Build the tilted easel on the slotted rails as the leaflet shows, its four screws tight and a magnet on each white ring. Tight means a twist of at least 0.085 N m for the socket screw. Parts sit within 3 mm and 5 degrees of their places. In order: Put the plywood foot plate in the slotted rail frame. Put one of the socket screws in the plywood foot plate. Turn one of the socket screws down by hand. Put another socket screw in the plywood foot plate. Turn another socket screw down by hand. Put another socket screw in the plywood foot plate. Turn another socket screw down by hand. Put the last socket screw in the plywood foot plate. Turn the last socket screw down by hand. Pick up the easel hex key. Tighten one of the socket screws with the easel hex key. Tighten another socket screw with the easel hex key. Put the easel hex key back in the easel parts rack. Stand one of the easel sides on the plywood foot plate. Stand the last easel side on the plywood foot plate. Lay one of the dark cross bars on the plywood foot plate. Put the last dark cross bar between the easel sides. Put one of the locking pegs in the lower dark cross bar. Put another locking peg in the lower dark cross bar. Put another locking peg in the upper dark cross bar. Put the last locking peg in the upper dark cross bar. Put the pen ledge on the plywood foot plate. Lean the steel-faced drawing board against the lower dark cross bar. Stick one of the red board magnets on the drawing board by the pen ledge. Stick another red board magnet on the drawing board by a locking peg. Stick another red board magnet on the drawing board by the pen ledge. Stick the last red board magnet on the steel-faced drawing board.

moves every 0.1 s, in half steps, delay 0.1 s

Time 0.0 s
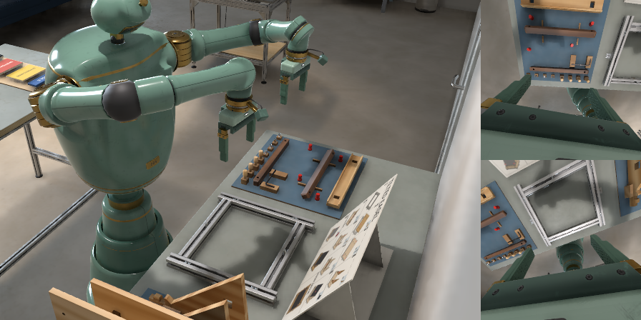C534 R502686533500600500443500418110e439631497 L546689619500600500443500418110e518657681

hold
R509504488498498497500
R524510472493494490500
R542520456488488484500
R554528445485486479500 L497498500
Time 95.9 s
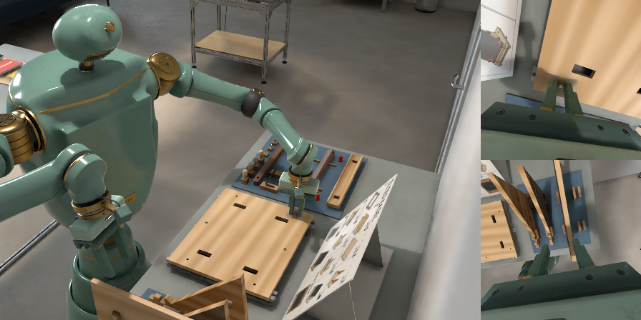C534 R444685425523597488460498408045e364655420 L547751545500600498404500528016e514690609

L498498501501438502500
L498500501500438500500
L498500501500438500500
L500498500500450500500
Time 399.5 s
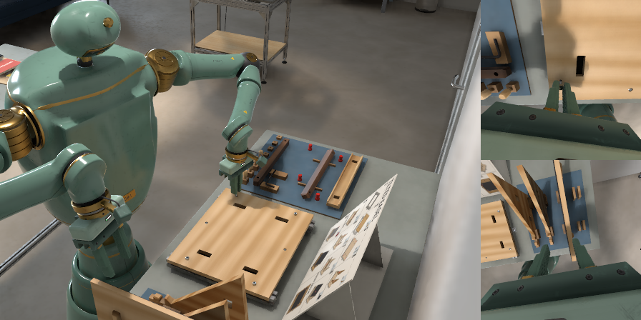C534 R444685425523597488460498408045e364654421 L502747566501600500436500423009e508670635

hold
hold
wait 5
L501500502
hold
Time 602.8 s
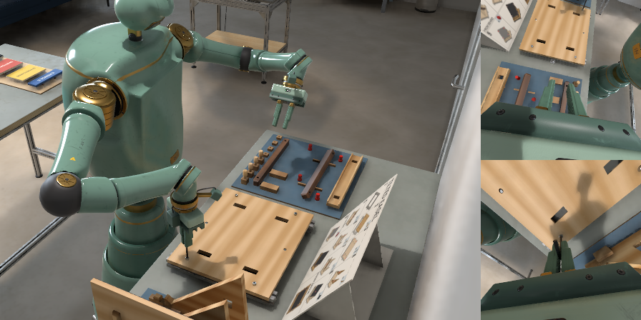C534 R470737496500600500558500419005e412664455 L535707601473576441409500542024e509686688

R500504500
R502504499
hold
R500502500
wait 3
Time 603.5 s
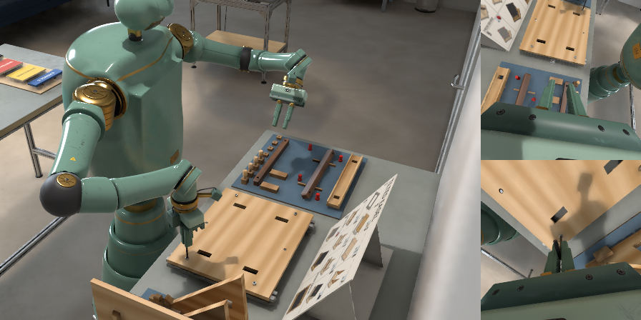C534 R470737496500600500558500419005e412664455 L535707601473576441409500542024e509686688

hold
hold
R500504500
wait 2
R500498500
R500496500502500499500
R497496500502500496500
R497496500
R497496500500500497500
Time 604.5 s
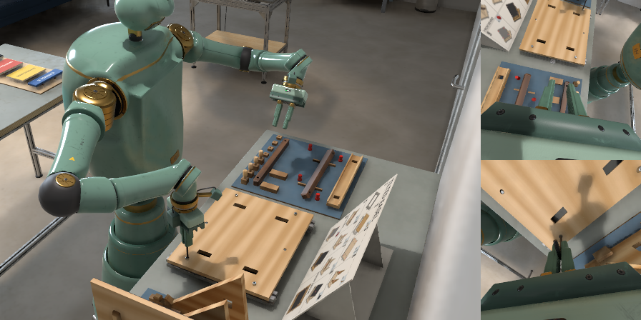C534 R470737496502600501558500419005e411664455 L535708601473576441409500542024e509686688

hold
hold
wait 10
R499498498
hold
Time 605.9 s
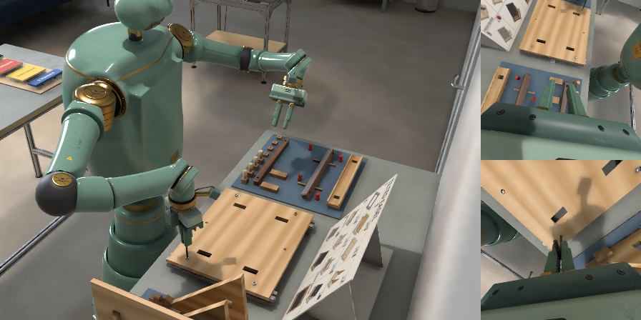C534 R469736496503600501558499419005e410664455 L535707601473576441409500542024e509686688

hold
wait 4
R500498500
R500494500
R500492500
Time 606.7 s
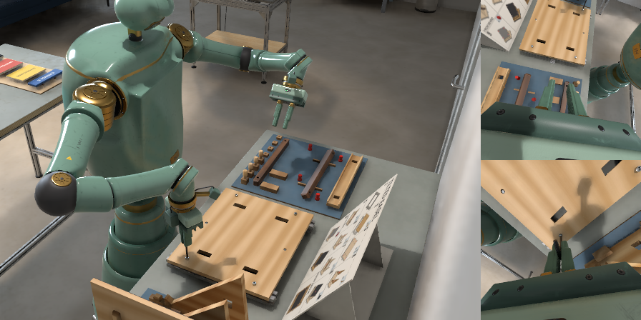C534 R469736496503600501558499419005e410664455 L535707601473576441409500542024e509686688

R498492501
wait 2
R500498500
hold
R500498500500484500500
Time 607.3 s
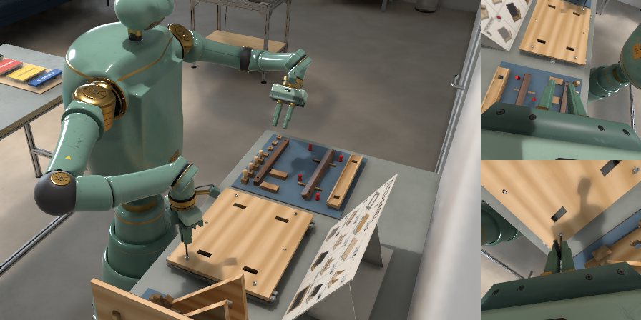C534 R469735496503600501558499419005e409663455 L535707601473576441409500542024e509686688

R500500500500454500500
R500500500500434500500
R500500500500428500500
R498500501499428498500
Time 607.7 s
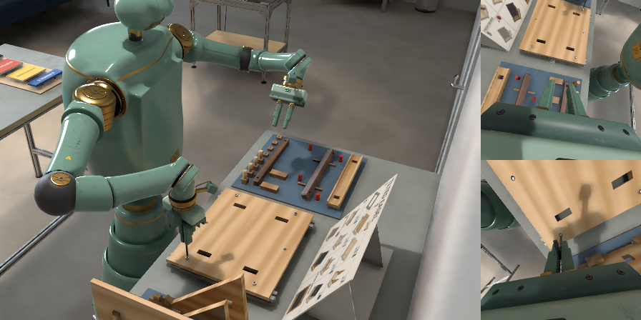C534 R469735496502600502579499439005e410663455 L535707601473576441409500542024e509686688

R497498502499426498500
R498498501500426500500
R500498500500426500500
R500500500500426500500
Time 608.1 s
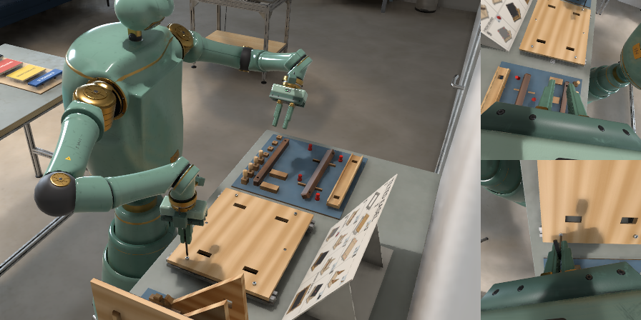C534 R469735496502600503599499488005e410664455 L535707601473576441409500542024e509686688

R497500500499428498500
R497498500499428498500
R498498501500426500500
R500500503498442501500
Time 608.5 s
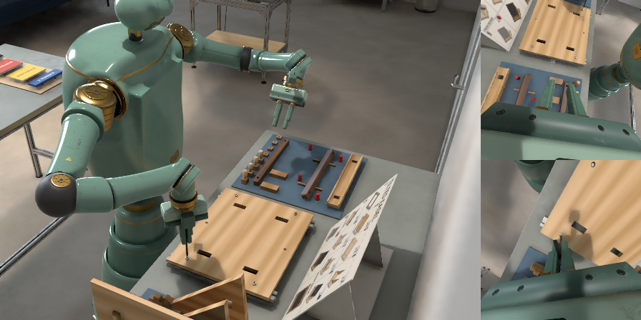C534 R469735495501600503591498541005e410665455 L535707601473576441409500542024e509686688

R500500500500472500500
hold
R497498500500500500500
R498498501
